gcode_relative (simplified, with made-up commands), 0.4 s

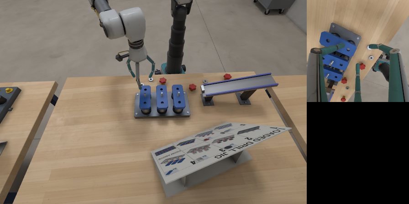R 573 -439 140, -1 0 -100, -95 32 1, 88, tips 0 -55 199, 42 24 200, -42 24 200. Base. Camera 1067 -494 679, -53 12 -84, 26 96 -3

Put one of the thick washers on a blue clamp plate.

G91 G1 X-43.9 Y3.3 Z-64.2 A-0.2 B-0.8 C-11.1 S81.2
M100 (thumb) 0.0 3.4 0.0
M100 (index) 0.3 0.7 0.0
M100 (middle) 1.2 -0.2 -0.3
